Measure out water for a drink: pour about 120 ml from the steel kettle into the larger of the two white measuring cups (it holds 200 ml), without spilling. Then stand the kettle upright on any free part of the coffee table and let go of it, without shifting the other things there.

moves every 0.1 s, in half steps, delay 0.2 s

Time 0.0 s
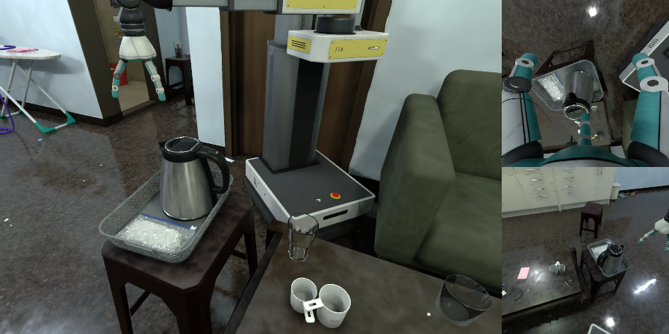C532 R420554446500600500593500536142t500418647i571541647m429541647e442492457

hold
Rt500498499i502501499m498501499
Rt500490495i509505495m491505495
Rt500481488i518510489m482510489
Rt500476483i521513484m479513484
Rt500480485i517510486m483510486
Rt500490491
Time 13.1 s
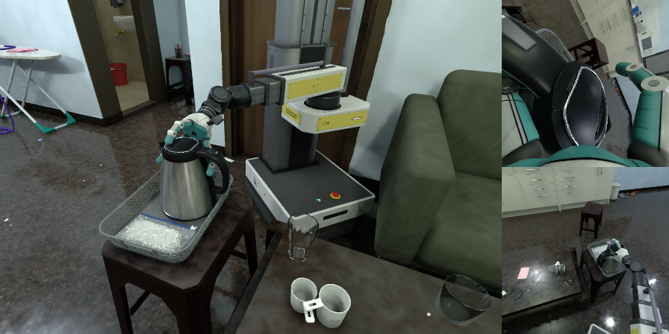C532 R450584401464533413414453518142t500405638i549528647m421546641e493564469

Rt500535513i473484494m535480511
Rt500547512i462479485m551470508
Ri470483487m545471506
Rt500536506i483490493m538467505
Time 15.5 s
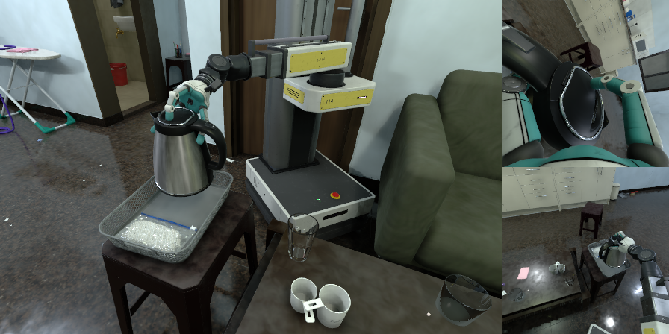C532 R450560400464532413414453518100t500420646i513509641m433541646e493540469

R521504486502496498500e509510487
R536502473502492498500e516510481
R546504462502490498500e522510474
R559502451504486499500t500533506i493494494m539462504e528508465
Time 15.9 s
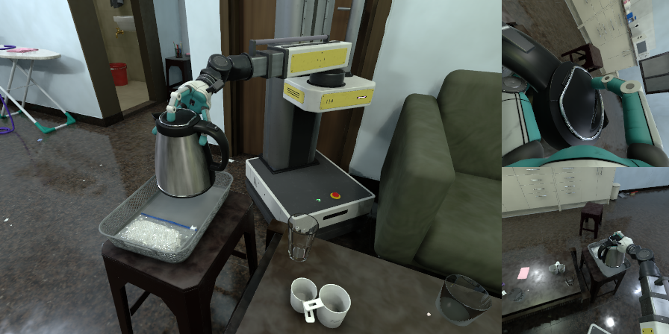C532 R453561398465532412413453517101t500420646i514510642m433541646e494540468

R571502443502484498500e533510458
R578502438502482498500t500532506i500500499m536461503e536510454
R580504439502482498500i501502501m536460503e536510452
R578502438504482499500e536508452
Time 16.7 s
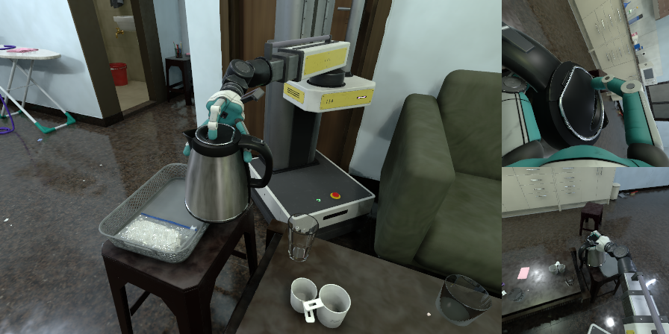C532 R481560374485533407412453497101t500420646i514510641m433541646e507540451

R585502446502484488500e534510454
R586502450502484480500t500531506i501501501m536460503e532510453
R587502452504486472500e532510455
R584502458504486468500i503503502m535459503e529510459
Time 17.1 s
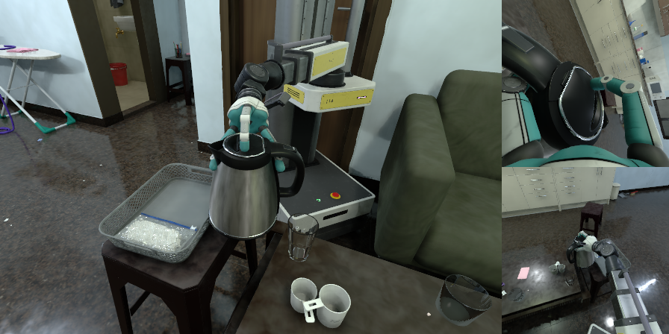C532 R498560362498533405410458487100t500420646i513509640m433541646e514540441

R581498461505488464500t501532506i494494495m539461503e526508460
R574498466505488464500e524510464
R571496472508490463500t500531506i500501501m536458503e523508466
R568496475510490463500t500530506i503505503m535458503e521508468
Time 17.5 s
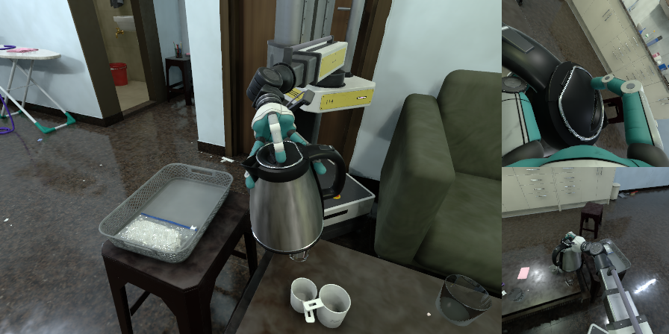C532 R515560352513532406405478479100t500420646i513509640m434541646e520540433

R568494475508490463500e521508468
R566492477508490463500t501532506i493494495m538459503e519510467
R562492478510492461500e519510469
R561490480512492462500e519506469
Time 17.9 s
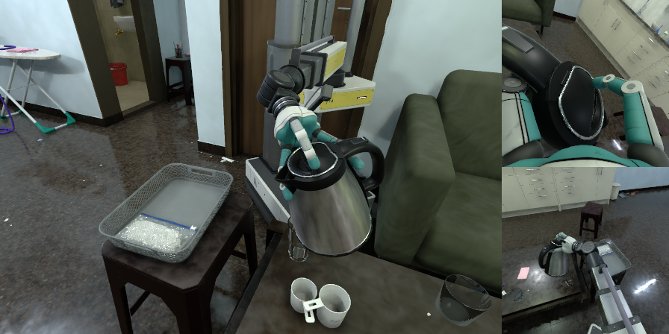C532 R530559346527529408404502472102t500420646i515512642m434541646e525540426

R559488479512492462500t500530506i503504503m532455502e519508467
R559486479512490460500i504506503e517508467
R559484479512490460500e517508467
R559484479514490460500t501532506i492493493m536456502e519508467
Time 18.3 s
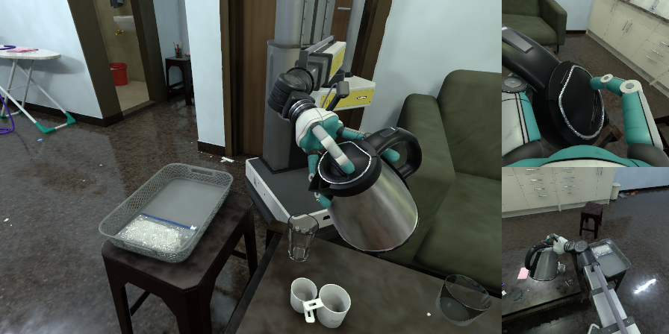C532 R541557342537526411408523468099t500420646i513508640m436542647e529540420

R559482481514492460500e521508468
R550484484513492464500e518508471
R546484487513492468500t501530506i504505503m530453501e516508473
R533488488511494474500e511506478
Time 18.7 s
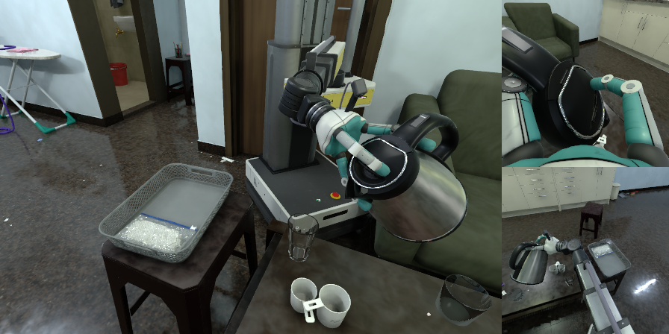C532 R553554337548521415418546465099t500420646i513509640m437542647e533540413

R524490491511496478500e508506483
R513494497t501532506i492492494m534455501e502506488
Rt501532506i490490493e499504496
R500496502506498489500t501531506
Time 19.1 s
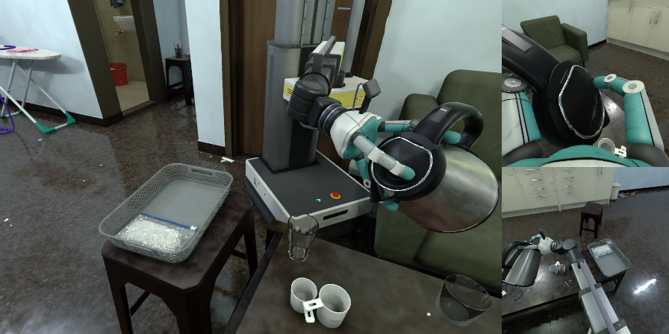C532 R561552334555518418427558464102t500420646i516513642m437542647e537541409

Rt501529506i503505503m529451501
R500496502507500487500
hold
Rt502531505i491492493m533454501
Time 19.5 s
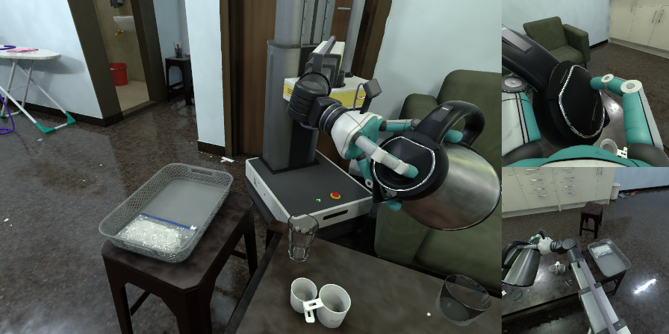C532 R562551334556517419429560463099t500420646i514510641m437543647e536541408

R500498502506500491500t502531506
Rt502531505m532454501
R500498502t501529506i503504503m528451501
R498504502506500489500e498510500
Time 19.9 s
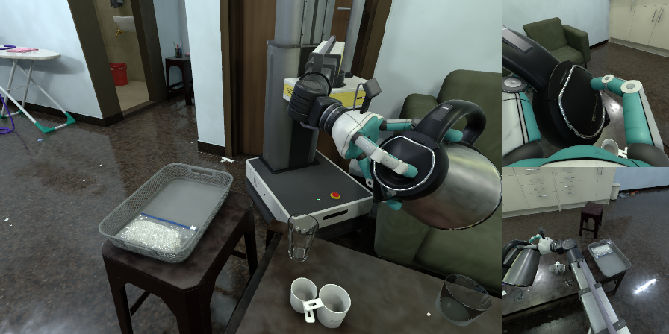C532 R562551334556517419429561464098t500421646i513509640m437543647e537541408

R498512502e498520500
R500524500t502531506i492492494m532454502e500530500
R500534502t502531505i490491492e502536500
R500546502t502531505i492492493e500544500
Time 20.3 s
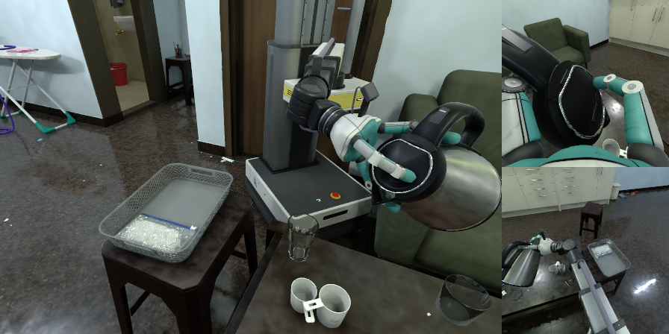C532 R562552334556517419430562464101t500420646i516513643m437543647e536542408

R500554502t501529506i502505502m528451501e500548500
R500556502t501529506i503506503e500548500
R500554502t501529506e500548500
R500550502t502531506i492492494m532454502e500548500
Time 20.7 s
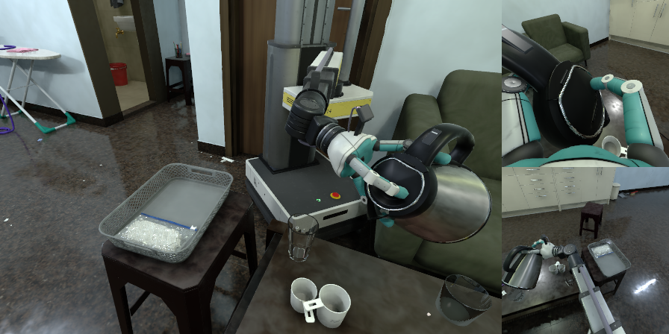C532 R562563334556518419430562465099t500421646i514510641m437543647e536550408

R500550502t502531506e500548500
R500550502t502531506m531454502e500548500
R500548502t502529506i502504503m528451501e500548500
R500548502t502529506i503506503e500548500
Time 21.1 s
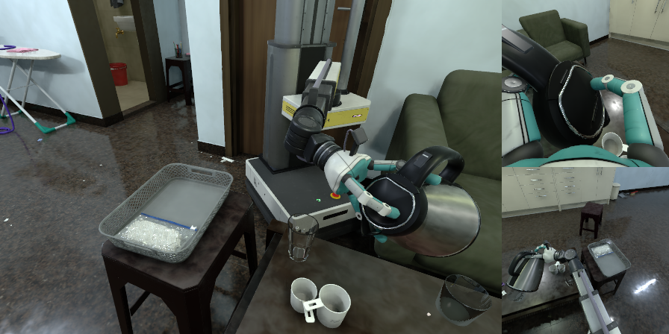C532 R562573334556518419429562465098t500421646i513509640m437543647e537561408

R500548502t502529506i502505503e500548500
R500550502t502531506i492492494m531454502e500548500
R500550502t502531506i491490493e500548500
R500550502t502530505i499499499m528452501e500548500
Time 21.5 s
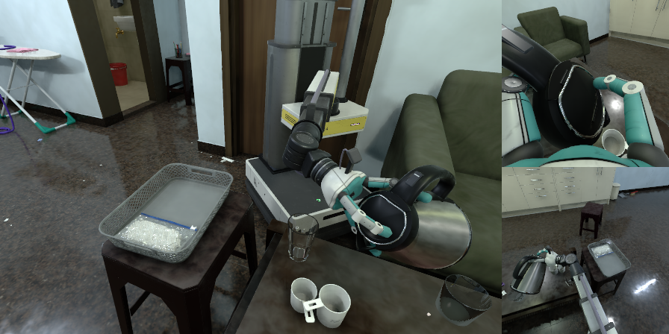C532 R562583334556518419430562465101t500420646i515514643m437543647e537571408

R500550502t502529506i502504502m528451501e500548500
R500550502t502529506e500548500
R500550502t502529505i501503501e500548500
R500548500t502531506i492491493m530454502e500548500
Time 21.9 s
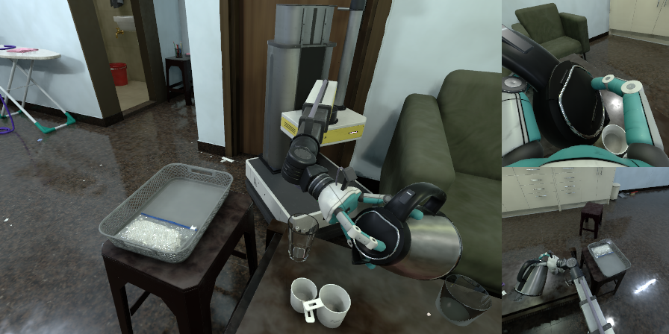C532 R562592334556518419429562465099t500421646i514511641m437543647e537581408

R500546500t502531506e500548500
R498538502t502529505i500500501m527452501e498548502
R498528502t502529506i502505503m527451501e498538502
R500516502t502529506e500522502
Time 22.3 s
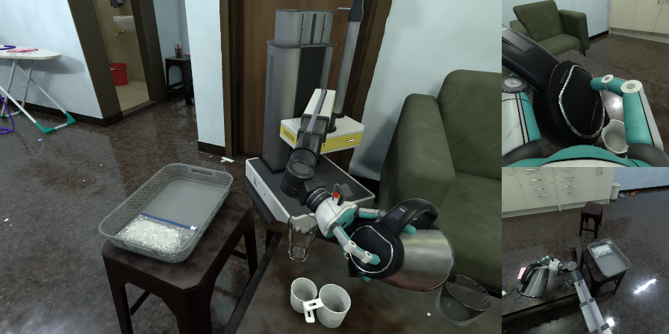C532 R562603334556517419430562465098t500421646i513509640m437543647e537591408

Rt502529505i500502500e502510500
Rt502531506i492490493m530454502
Rt502531506
Rt502529505i500500501m527452501
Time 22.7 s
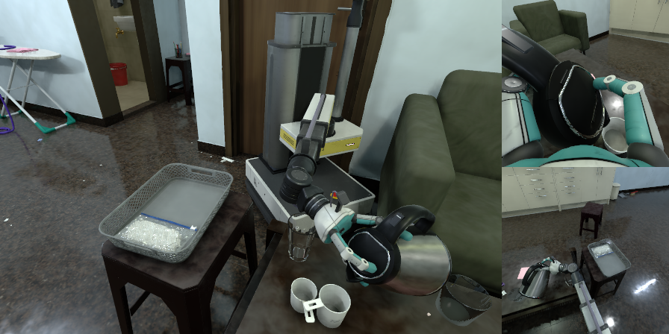C532 R562606334556516419430562464101t500420646i514514642m437543647e537596408

Rt502529506i502505503m527451501
Rt502529506
Rt502529505i500503500
Rt502531506i492490493m530454502
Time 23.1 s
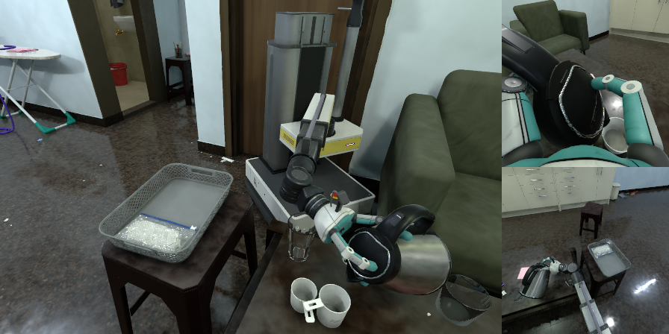C532 R562606334556517419430562464100t500421646i514512642m437543647e537596408

Rt502531506
Rt502529505i500499500m527452501
Rt502529505i501505502m527451501
Rt502529506
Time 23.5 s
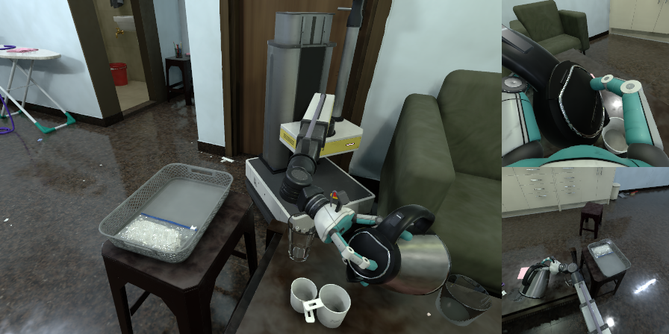C532 R562606334556517419430562464098t500421646i513509640m437543647e537596408

Rt502529506
Rt502531506i493491494m529454502
Rt502531506i493490493
Rt502529505i500499499m527452501
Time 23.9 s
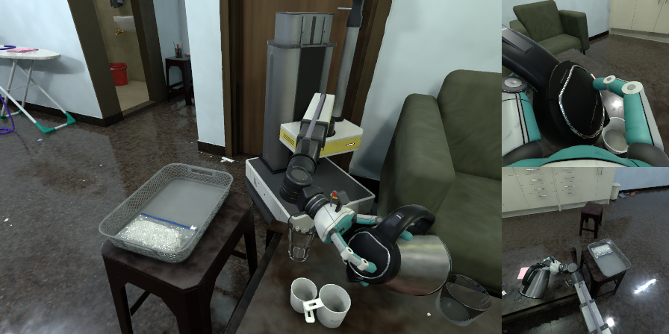C532 R562606334556517419430562464101t500421646i514514642m437543647e537596408

Rt502529505i501504502m527451501
Rt502529506i501506503
Rt502529506i500504502
Rt502531506i493491494m529454502
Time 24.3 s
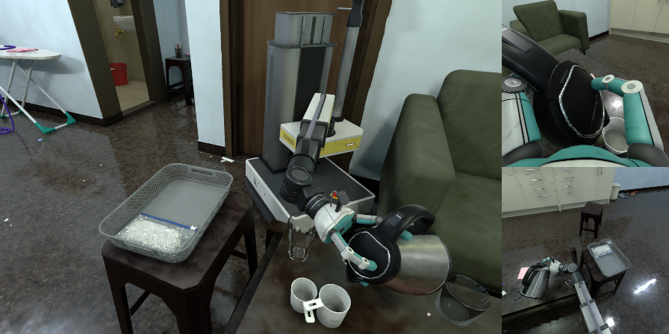C532 R562606334556517419430562464099t500421646i514512641m437543647e537596408

Rt502531506i492489493
Rt502530505i500499499m526452501
Rt502529505i501504502m527451501
Rt502529505i501505502
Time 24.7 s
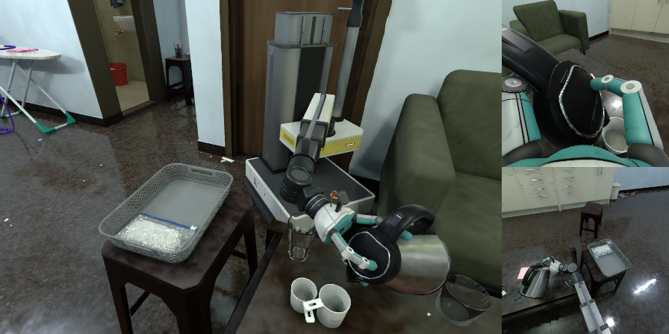C532 R562606334556517419430562464098t500421646i513510640m437543647e537596408

Rt502529505
Rt502531506i493491494m529454502
Rt503531505
Rt502529506i500499500m526452502
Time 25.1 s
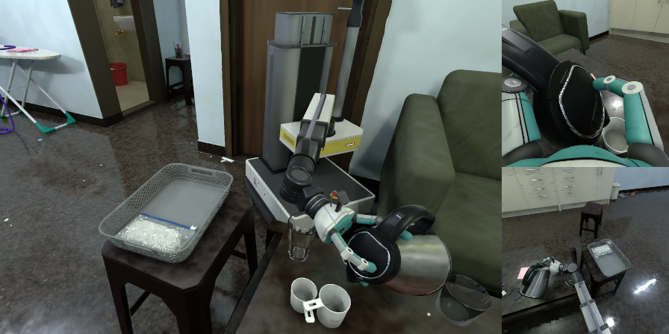C532 R562606334556517419430562464100t500421646i514514642m437543647e537596408

Rt502529505i501504502m527451501
Rt502529505i501505502
Rt502529506i500503501
Rt503531506i493491494m529454502
